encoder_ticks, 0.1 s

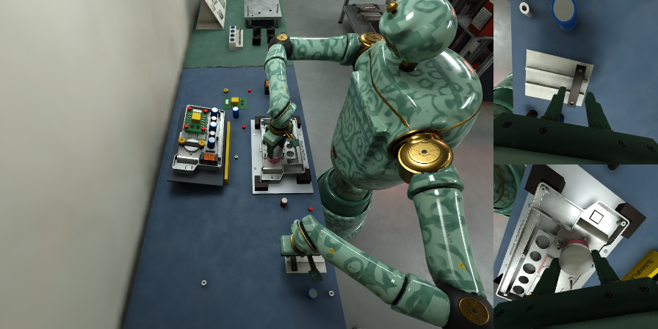R joints 100 9 -96 101 -121 101 -74, 401 28 104, 0 1 -100, 70 71 0, 54. L joints 69 85 -74 124 110 -96 -22, 362 395 56, 0 0 -100, 100 1 0, 35. Torso joints 308. Base. Camera 504 557 819, 1 -55 -84, -100 0 -1
3182,2149,959,3202,672,3200,1205,54,2836,3020,1204,3457,3296,954,1803,35,308,0,0,2048

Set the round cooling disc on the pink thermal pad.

3180,2153,956,3201,671,3197,1202,44,2837,3020,1204,3457,3296,954,1804,35,308,0,0,2048
